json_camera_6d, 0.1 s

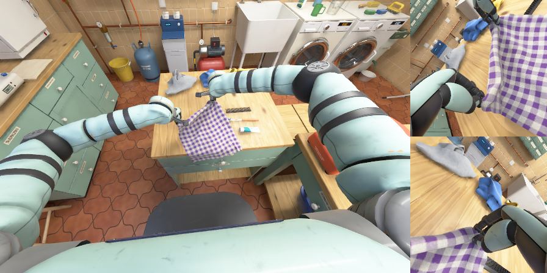R 38 -176 707, -1 56 83, 3 -83 56, 0, tips 9 41 101, 18 45 104, 2 47 106. L -122 -59 628, 0 57 82, -8 82 -57, 0, tips 12 -49 98, 17 -36 101, 3 -43 104. Base. Head -6 54. Camera 1422, 1 -53 -85
{"right": {"position": [0.038, -0.176, 0.707], "rotation": [-0.999, -0.032, 0.013, 0.034, -0.827, 0.562], "gripper": 0.000, "thumb": [0.009, 0.041, 0.101], "index": [0.018, 0.045, 0.104], "middle": [0.002, 0.047, 0.106]}, "left": {"position": [-0.122, -0.059, 0.628], "rotation": [0.997, 0.068, -0.041, -0.079, 0.819, -0.568], "gripper": 0.000, "thumb": [0.012, -0.049, 0.098], "index": [0.017, -0.036, 0.101], "middle": [0.003, -0.043, 0.104]}, "base": [0.000, 0.000, 0.000], "head": [-0.100, 0.949]}

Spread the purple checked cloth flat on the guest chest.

{"right": {"position": [0.039, -0.174, 0.684], "rotation": [-1.000, -0.024, 0.009, 0.025, -0.811, 0.584], "gripper": 0.000, "thumb": [0.015, 0.057, 0.093], "index": [0.016, 0.032, 0.098], "middle": [0.004, 0.038, 0.101]}, "left": {"position": [-0.136, -0.067, 0.612], "rotation": [0.998, 0.052, -0.034, -0.062, 0.810, -0.583], "gripper": 0.000, "thumb": [0.016, -0.059, 0.092], "index": [0.016, -0.028, 0.097], "middle": [0.004, -0.036, 0.100]}, "base": [0.000, 0.000, 0.000], "head": [-0.100, 0.948]}
